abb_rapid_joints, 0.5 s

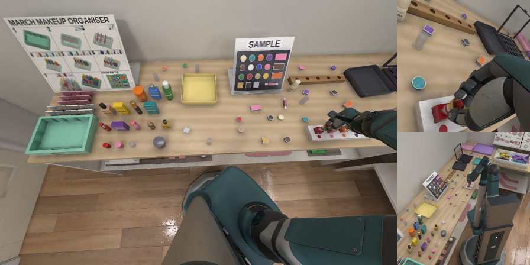R joints -6 6 125 12 0, 535 69 84, 0 0 -100, 99 11 0, 15, tips 15 32 124, 21 63 125, 4 60 125. Torso joints 480. Base. Head 52 69. Camera -25 217 606, 23 28 -93, 78 -62 0
MoveAbsJ [-6.5,6.2,124.9,11.7,0.0], vmax, fine, tool0;
g_MoveTo 14.9;
Set_thumb [15.2,31.7,124.3];
Set_index [20.6,62.6,125.2];
Set_middle [3.7,60.5,124.6];
Set_torso [480.0];
Set_base [0.0,0.0,0.0];
Set_head [51.5,68.7];

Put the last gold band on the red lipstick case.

MoveAbsJ [-6.7,6.5,125.2,11.1,0.1], vmax, fine, tool0;
g_MoveTo 0.5;
Set_thumb [15.7,46.1,120.1];
Set_index [19.9,52.6,122.2];
Set_middle [4.8,55.2,123.2];
